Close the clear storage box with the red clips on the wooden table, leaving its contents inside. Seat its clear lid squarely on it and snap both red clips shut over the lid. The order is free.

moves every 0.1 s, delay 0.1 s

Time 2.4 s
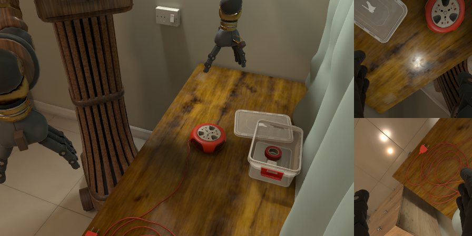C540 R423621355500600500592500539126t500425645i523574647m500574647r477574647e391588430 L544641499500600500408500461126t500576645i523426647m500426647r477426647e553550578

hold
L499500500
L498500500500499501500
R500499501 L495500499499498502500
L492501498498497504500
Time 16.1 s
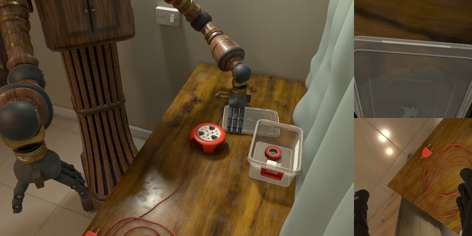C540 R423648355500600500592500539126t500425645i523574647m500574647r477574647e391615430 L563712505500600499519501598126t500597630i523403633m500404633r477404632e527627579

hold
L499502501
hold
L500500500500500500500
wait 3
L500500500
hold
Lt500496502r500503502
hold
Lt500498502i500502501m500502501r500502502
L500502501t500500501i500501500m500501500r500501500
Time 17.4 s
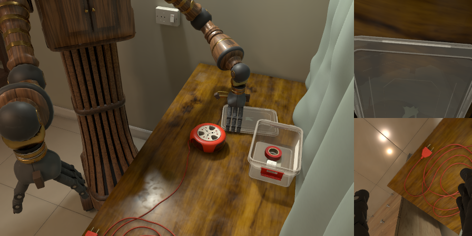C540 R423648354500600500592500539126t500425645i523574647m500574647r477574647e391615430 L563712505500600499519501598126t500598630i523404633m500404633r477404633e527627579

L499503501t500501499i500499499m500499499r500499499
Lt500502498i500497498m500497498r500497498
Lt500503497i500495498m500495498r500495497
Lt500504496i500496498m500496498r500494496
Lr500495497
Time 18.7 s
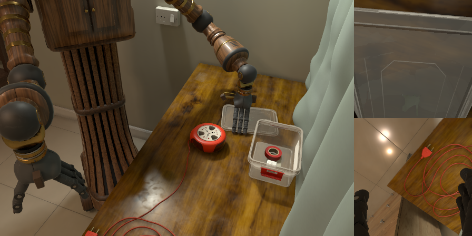C540 R423648354500600500592500539126t500425645i523574647m500574647r477574647e391615430 L573713503500600499519501598126t500603625i523399630m500399630r477398629e529628573

L523500495
L516500496
L508500498
L502500500
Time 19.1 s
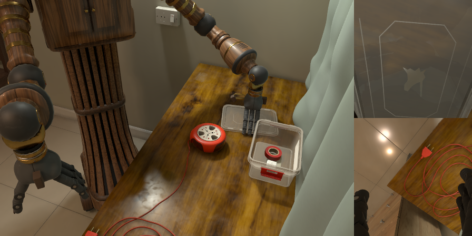C540 R423648354500600500592500539126t500425645i523574647m500574647r477574647e391615430 L580713502500600499519501598126t500603625i523399630m500399630r477398629e531629567

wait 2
L500499500t500495504i500505502m500505502r500506503
L500497500t500495505
Li500504502m500504502
Lt500496504i500506503m500506503r500506503
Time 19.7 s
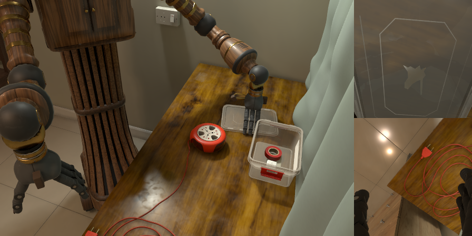C540 R423648354500600500592500539126t500425645i523574647m500574647r477574647e391615430 L581712502500600499519501598126t500600628i523404633m500404633r477404632e531629568

Lt500499500i500505503m500505503r500505503
Li500505503m500505503r500501500
Lt500495503i500500501m500500501r500501500
Lt500489508i500503502m500503502r500503502
Lt500484511i500506504m500506504r500505504
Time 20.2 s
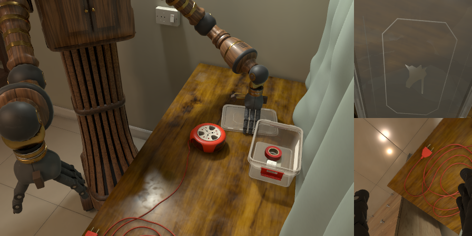C540 R423648354500600500592500539126t500425645i523574647m500574647r477574647e391615430 L581712502500600498519502598126t500598628i523406634m500406634r477407634e531629568

Li500507504m500507504r500506504
L500501500r500507504
L500500500i500507504m500507504r500508504
L500496501
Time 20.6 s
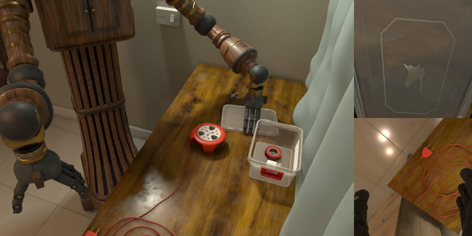C540 R423648354500600500592500539126t500425645i523574647m500574647r477574647e391615430 L581712502500600499519501598126t500597630i523406634m500406634r477407634e531629568

L500488502
L501478503
L501468505500499501500
L502460506500497501500
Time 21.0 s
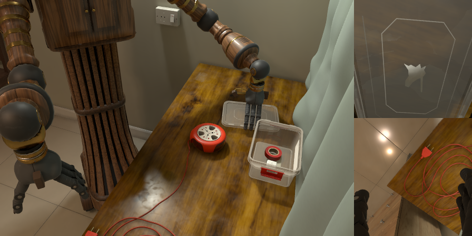C540 R423648354500600500592500539126t500425645i523574647m500574647r477574647e391615430 L581703503500600499519501598126t500597630i523407634m500407634r477407634e535622573

L502458505501493501500
L501458502502488501500
L501461495502482501500
L502466486502477501500
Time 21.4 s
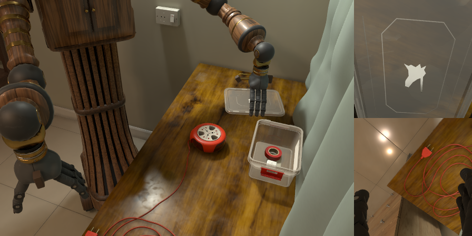C540 R423648355500600500592500539126t500425645i523574647m500574647r477574647e391615430 L582685504499600501500499600126t500597630i523407634m500407634r477407634e544607577

L503478473501474500500
L504489462500472499500
L504496454500470499500
L504498450500469499500
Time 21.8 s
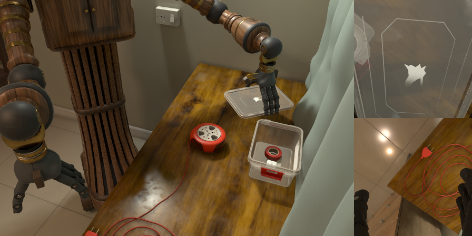C540 R423648355500600500592500539126t500425645i523574647m500574647r477574647e391615430 L584678488499600502458498591126t500597630i523407634m500407634r477407634e541620561

L504499449499469499500
L504499450499470499500
L504500454499475499500
L505501458499481498500
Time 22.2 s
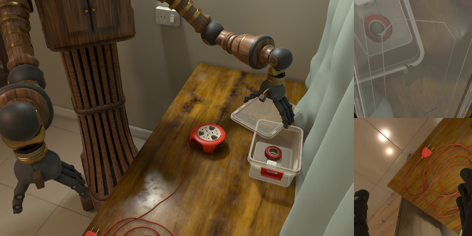C540 R423648354500600500592500539126t500425645i523574647m500574647r477574647e391615430 L586678466499600500423499564126t500597630i523407634m500407634r477407634e535627534

L505503459500485498500
L505503458500486499500
L506503458499487499500
L506503460499489498500
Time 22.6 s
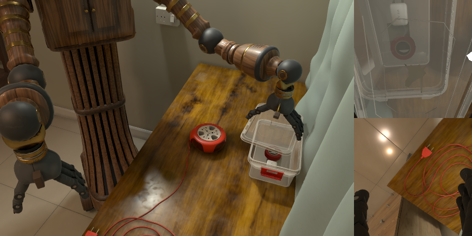C540 R423648354500600500592500539126t500425645i523574647m500574647r477574647e391615430 L588679447499600500410500544126t500597630i523407634m500407634r477407634e531622512

L504502470500491498500
L502501481500494499500
L501501491
hold
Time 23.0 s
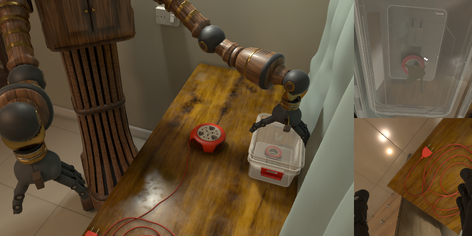C540 R423648354500600500592500539126t500425645i523574647m500574647r477574647e391615430 L589680437501600500407500536126t500597630i523407634m500407634r477407634e530615500

L501499501499500499500
L501499501
hold
hold
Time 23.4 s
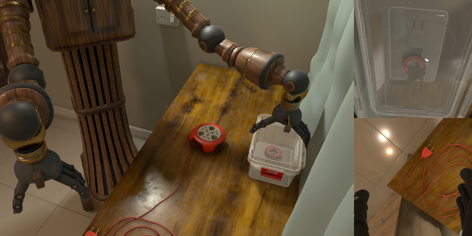C540 R423648354500600500592500539126t500425645i523574647m500574647r477574647e391615430 L589680437501600500407501536126t500597630i523407634m500407634r477407634e530615500

hold
hold
hold
hold
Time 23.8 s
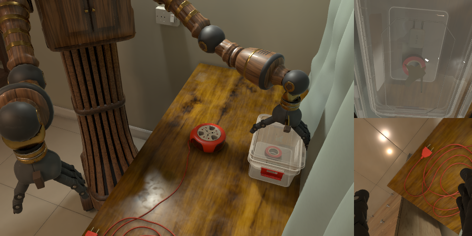C540 R423648354500600500592500539126t500425645i523574647m500574647r477574647e391615430 L589680437501600500407501536126t500597630i523407634m500407634r477407634e530616500

hold
L500501501
L500504503
L500506504
L499507504
L499509502
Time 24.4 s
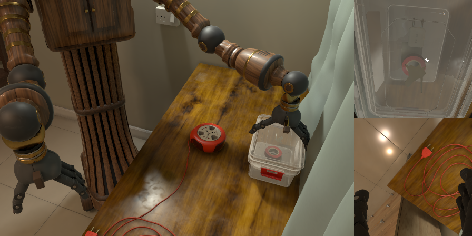C540 R423648354500600500592500539126t500425645i523574647m500574647r477574647e391615430 L589682439501600500407501536126t500597630i523407634m500407634r477407634e530617501

L500509501
L500507500
L499505500
hold
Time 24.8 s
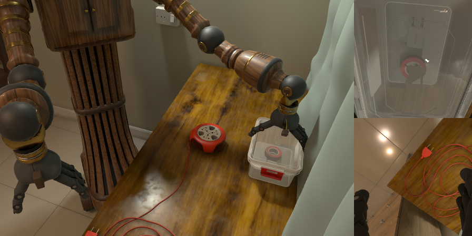C540 R423648354500600500592500539126t500425645i523574647m500574647r477574647e391615430 L589686439501600500407501536126t500597630i523407634m500407634r477407634e530616501

L500500500
L500500500500500500500
hold
hold
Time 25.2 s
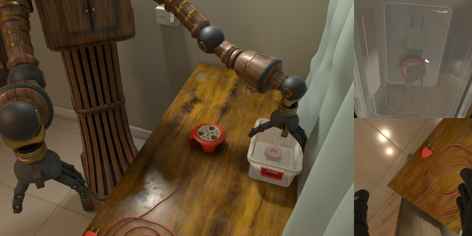C540 R423648355500600500592500539126t500425645i523574647m500574647r477574647e391615430 L589687439501600500407501536126t500597630i523407634m500407634r477407634e530616500

L500500501
hold
L500501501t500481511i500510506m500510506r500510506
L500503500t500475513i500513507m500513507r500513507
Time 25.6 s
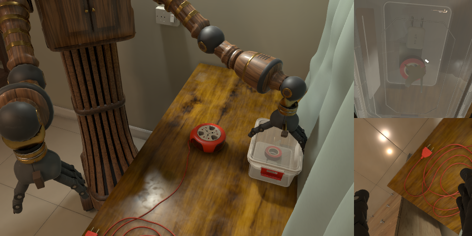C540 R423648354500600500592500539126t500425645i523574647m500574647r477574647e391615430 L589687439501600500407501536126t500597630i523407634m500407634r477407634e530616500

L500505500
L500508501
L500511501t500474514i500513507m500513507
L500513501
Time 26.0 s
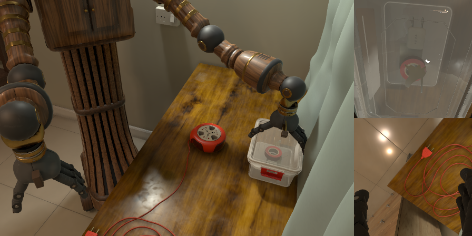C540 R422648355500600500592500539126t500425645i523574647m500574647r477574647e391615430 L589687439501600499407501536126t500597630i523407634m500407634r477407634e530615500

L500513501
hold
hold
hold
hold
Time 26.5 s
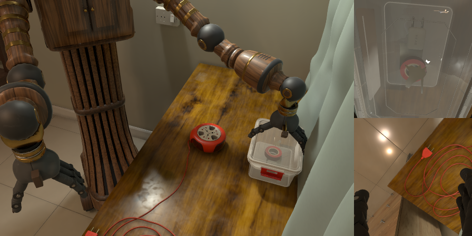C540 R422648355500600500592500539126t500425645i523574647m500574647r477574647e391615430 L589687439501600499407501536126t500597630i523408635m500408635r477408634e530614499

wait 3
L499511501
L497509499
L495508498
L495507498500501500500
